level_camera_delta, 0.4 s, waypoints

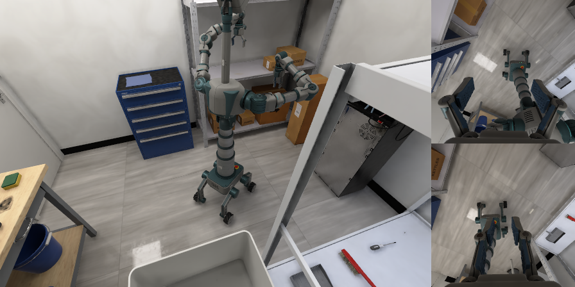R 460 657 1394, 8 99 9, 77 -1 -63, 31. L 170 440 1688, 0 100 0, 78 0 -62, 96. Base. Camera 1785, -2 67 74, 100 3 0

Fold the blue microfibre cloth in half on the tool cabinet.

R499500501500500500500 L499500501500500500500 B430604575
